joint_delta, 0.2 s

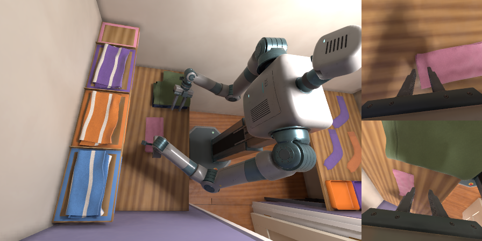R joints -8 2 9 118 39 -98 87, 428 -159 107, 23 56 -80, -96 1 -27, 44. L joints 21 13 -36 88 23 -90 35, 561 119 27, 10 -7 -99, 0 -100 7, 39. Torso joints 939. Base. Camera 584 338 1202, -16 -35 -92, -98 -1 17

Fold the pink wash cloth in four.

L499498498489497512496500 B500500500
